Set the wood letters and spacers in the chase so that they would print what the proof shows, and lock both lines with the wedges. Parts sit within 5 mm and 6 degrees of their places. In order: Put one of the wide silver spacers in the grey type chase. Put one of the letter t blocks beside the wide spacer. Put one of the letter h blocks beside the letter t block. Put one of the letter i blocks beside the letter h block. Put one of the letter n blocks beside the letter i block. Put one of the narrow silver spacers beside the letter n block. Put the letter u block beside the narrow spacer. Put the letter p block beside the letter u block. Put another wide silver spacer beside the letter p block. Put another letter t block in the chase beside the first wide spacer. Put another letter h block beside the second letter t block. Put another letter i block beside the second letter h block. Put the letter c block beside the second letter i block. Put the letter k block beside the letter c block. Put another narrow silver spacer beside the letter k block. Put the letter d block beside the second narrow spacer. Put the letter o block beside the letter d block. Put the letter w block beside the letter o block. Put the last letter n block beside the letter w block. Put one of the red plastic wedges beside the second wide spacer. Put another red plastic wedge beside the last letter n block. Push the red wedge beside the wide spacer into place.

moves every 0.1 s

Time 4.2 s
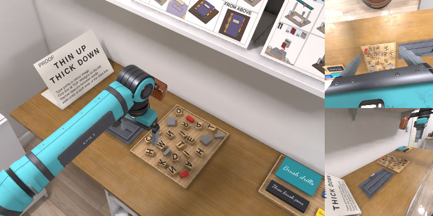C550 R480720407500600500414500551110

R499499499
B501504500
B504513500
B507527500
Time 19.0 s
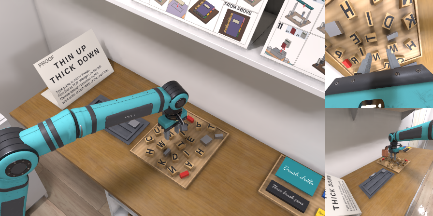C550 R510775448500600500423500436042

R527511481500503500500
R515515488
R505514495
R500510499
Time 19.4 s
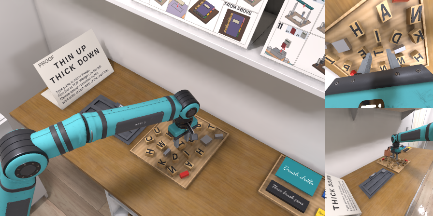C550 R518780443499600500421500438042

hold
hold
hold
R497500500
R496502500
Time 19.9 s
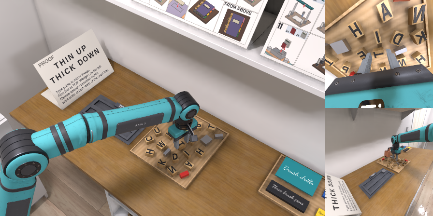C550 R518782443500600500421500438042

R497504501
R498505501
R498506500
R498505500
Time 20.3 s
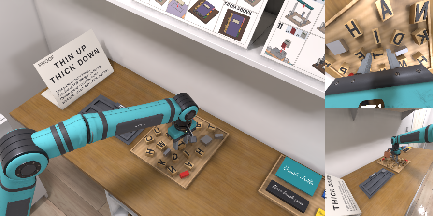C550 R517784443500600500421500438042

R498504500
R499503500
hold
hold
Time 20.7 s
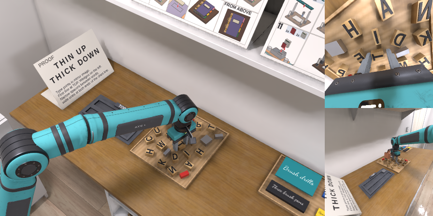C550 R517786443500600500421500438042

hold
R499498500500501499495
hold
R498498500500500500495
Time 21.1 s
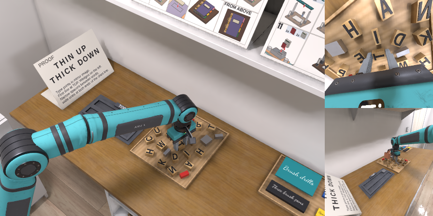C550 R517786443500600500421500439034

hold
R499499500500500500495
hold
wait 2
R499492500
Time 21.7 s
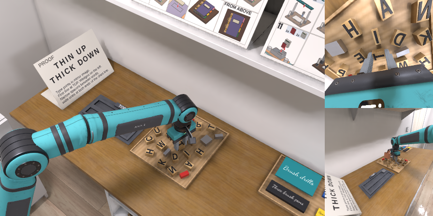C550 R517786443500600500421500439033

R498485500
R495476502
R489472506500499500500
R478474514500497500500
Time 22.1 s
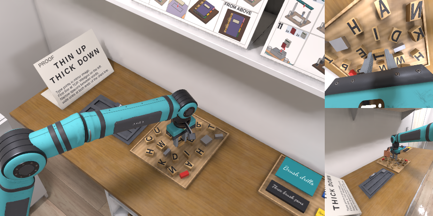C550 R516779444500600500421500438033

R466480521500496500500
R458488525500494500500
R455494526500493500500
R454498526500493500500
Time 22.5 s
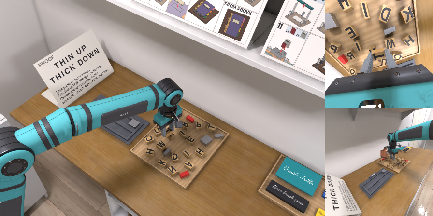C550 R502774453500600500426500433033

R453499526501492500500
R453499527501492501500
R454498527501491501500
R455499528500492501500
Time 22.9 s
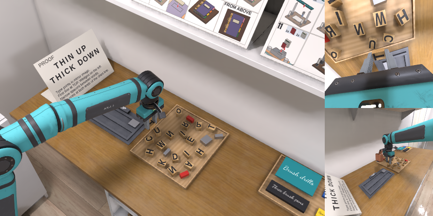C550 R484774463500600500433500425033

R454500528500493500500
R454503527500494500500
R456506524500495500500
R464512519501496501500
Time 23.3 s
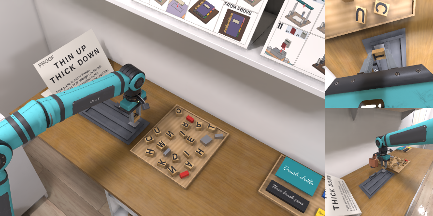C550 R467775473501600499440500420033

R474517515
R485517508
R494514503500500500500
R498509500
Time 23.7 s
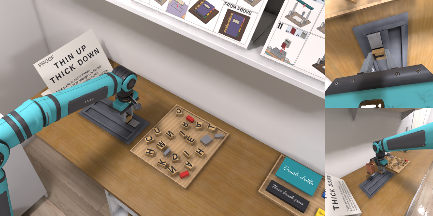C550 R460782476500600500442500419033

R499505500
hold
hold
R500499499
hold
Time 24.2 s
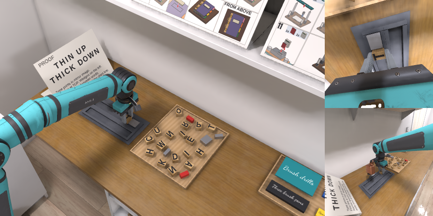C550 R460783477500600500442500419033

hold
hold
R500499500
R501499500
hold
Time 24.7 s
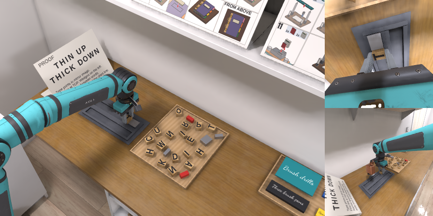C550 R461784477500600500442500419033

R500499500
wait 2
R499499500500499500500
R500500500
R500501499500499500500
